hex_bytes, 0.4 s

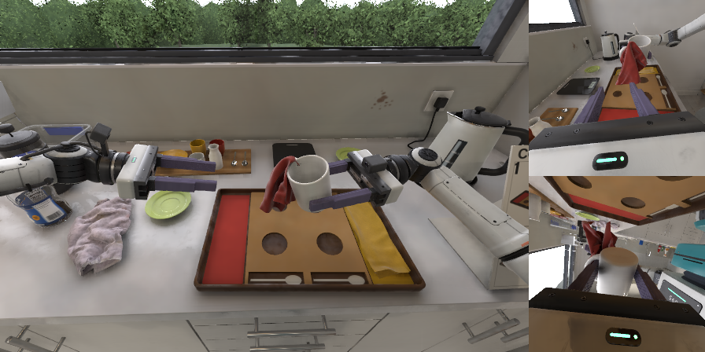R 91 296 320, -97 10 -20, 20 5 -98, 76. L -123 299 370, 94 27 20, 21 0 -98, 60. Base. Head -3 39. Camera 465, 0 63 78, 100 0 0

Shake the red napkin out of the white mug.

80981A8077FD80081F7D288A8377F97787D7A757F7800800800800800
